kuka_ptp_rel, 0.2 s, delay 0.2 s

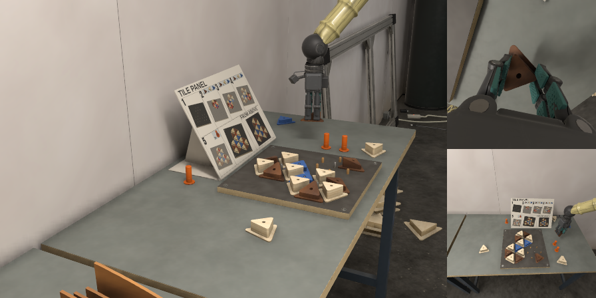R joints 147 39 -1 107 -48 -45 31, 663 -496 109, -1 0 -100, -30 -96 0, 45. Torso joints 663. Base. Camera 1097 1192 625, -6 -93 -35, -100 8 -3

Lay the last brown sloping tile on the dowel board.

PTP_REL {A1 -1.52, A2 -4.01, A3 2.31, A4 1.06, A5 2.65, A6 1.24, A7 5.52}
GRIP(34.2)
SET_torso({t1 -1.7})
